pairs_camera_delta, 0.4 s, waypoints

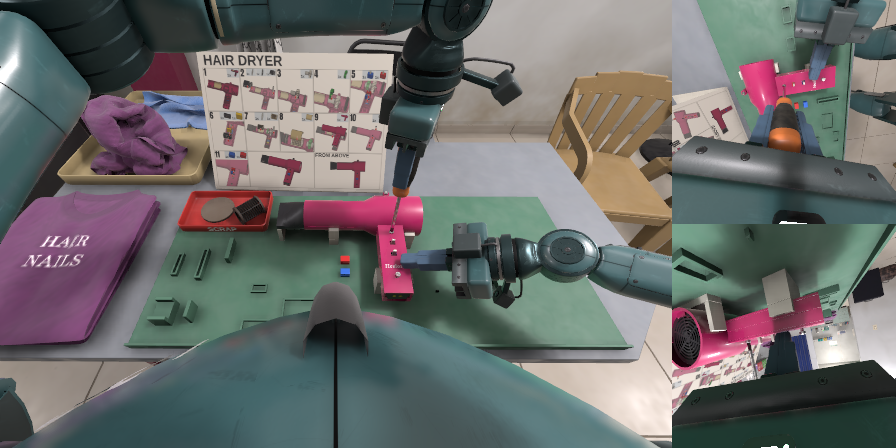R 124 63 481, -86 9 51, -27 76 -60, 0. L 101 -77 419, 1 62 79, -41 72 -56, 29. Base. Head 0 52. Camera 509, 0 -62 -78

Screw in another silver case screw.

R: position x=+1 y=+2 z=+2 rotation rx=-0.3 ry=+0.3 rz=-0.3 | L: position x=+2 y=-1 z=+3 rotation rx=+0.5 ry=+32.4 rz=+41.1 grip=-29
